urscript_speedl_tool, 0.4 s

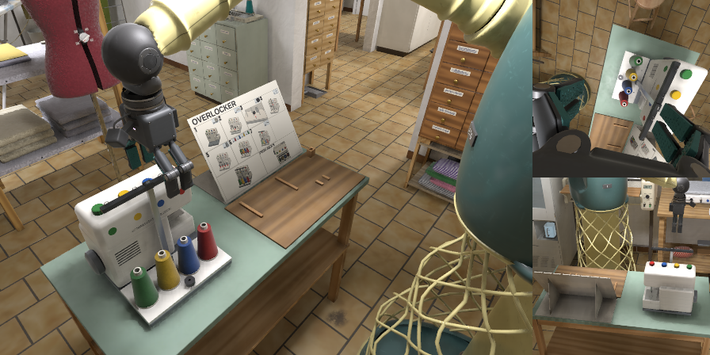R -201 408 536, -1 100 1, -73 -2 68, 112. Camera 794, 0 61 79, 100 0 0

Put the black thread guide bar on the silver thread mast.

speedl(in_tool([-0.001, -0.023, -0.006, 0.00, 0.00, 0.00]), a=5)
rq_move(0)
